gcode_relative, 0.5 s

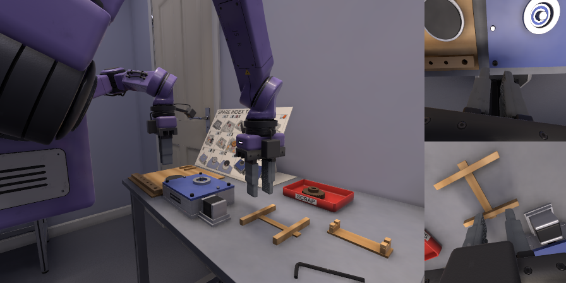R 443 -206 82, 0 1 -100, -96 27 0, 29. L 345 56 122, 0 0 -100, -22 -97 0, 18. Base. Camera 86 -498 253, 61 78 -14, 79 -61 -2

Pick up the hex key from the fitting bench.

T1 G91 G1 X-15.9 Y-107.1 Z-16.8 A0.1 B-0.1 C25.2 S36.7
